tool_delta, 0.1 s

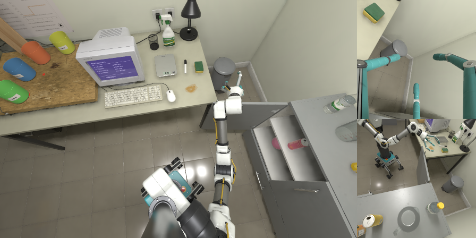R 356 808 572, 29 46 84, 90 -42 -8, 89, tips 0 -50 199, 44 25 199, -45 26 200. Camera 1751, 0 93 36, 100 0 0

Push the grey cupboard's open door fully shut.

R482494501502478509480t500512500i489494500m510494500
